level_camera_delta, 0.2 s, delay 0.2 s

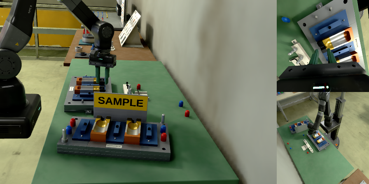R -133 457 1253, 0 100 0, -97 0 24, 29. Base. Camera 1412, 2 37 93, 100 -6 0

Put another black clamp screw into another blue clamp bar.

R561514585500413500500 B500500500
